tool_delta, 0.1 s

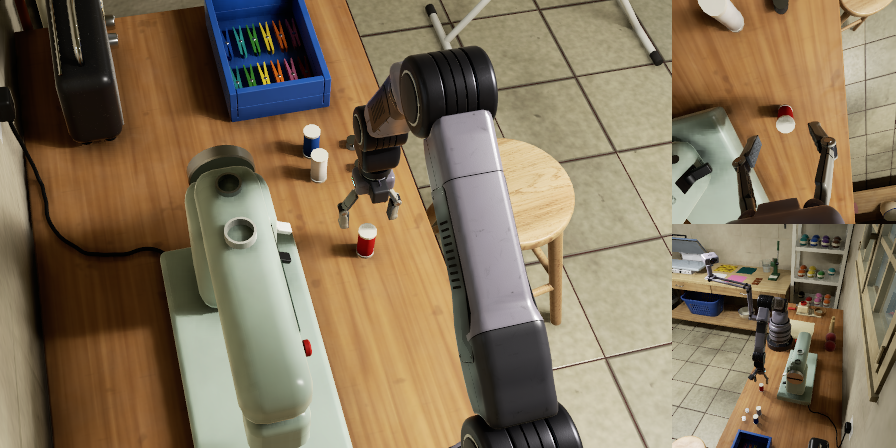R 102 1110 777, 0 100 -1, 97 0 25, 60. Camera 1202, 4 82 57, 100 -5 0

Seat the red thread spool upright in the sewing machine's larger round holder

R500500505500500500494
